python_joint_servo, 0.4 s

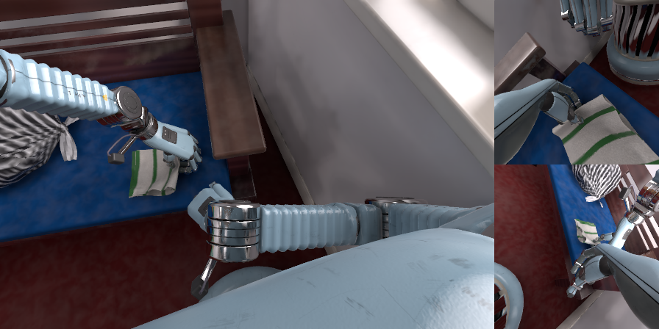R joints 26 25 -60 135 -1 -105 38, 313 -4 579, -30 -33 -90, 81 42 -42, 37, tips 16 62 127, 25 116 128, 6 116 127, -11 117 122, -28 119 106. L joints 101 32 -133 75 -27 25 91, 527 68 508, 13 45 -88, 24 85 47, 6, tips 16 -79 126, 26 -100 127, 7 -103 127, -11 -103 123, -29 -107 108. Torso joints 202. Head -19 64. Camera 181 -20 1132, 41 -14 -90, -33 -95 0
right.servo_j([0.460, 0.431, -1.055, 2.360, -0.012, -1.833, 0.671])
right.gripper.move(0.037)
right.move_thumb(0.016, 0.062, 0.127)
right.move_index(0.025, 0.116, 0.128)
right.move_middle(0.006, 0.116, 0.127)
right.move_ring(-0.011, 0.117, 0.122)
right.move_little(-0.028, 0.119, 0.106)
left.servo_j([1.763, 0.559, -2.320, 1.310, -0.478, 0.442, 1.590])
left.gripper.move(0.006)
left.move_thumb(0.016, -0.079, 0.126)
left.move_index(0.026, -0.100, 0.127)
left.move_middle(0.007, -0.103, 0.127)
left.move_ring(-0.011, -0.103, 0.123)
left.move_little(-0.029, -0.107, 0.108)
torso.move(0.202)
head.move(-0.332, 1.119)

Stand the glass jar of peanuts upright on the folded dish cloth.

right.gripper.move(0.038)
right.move_thumb(0.017, 0.062, 0.127)
right.move_little(-0.028, 0.118, 0.107)
left.servo_j([1.814, 0.569, -2.334, 1.363, -0.474, 0.433, 1.617])
left.gripper.move(0.034)
left.move_thumb(0.017, -0.064, 0.127)
left.move_index(0.025, -0.115, 0.127)
left.move_middle(0.007, -0.115, 0.127)
left.move_ring(-0.011, -0.114, 0.123)
left.move_little(-0.028, -0.118, 0.106)
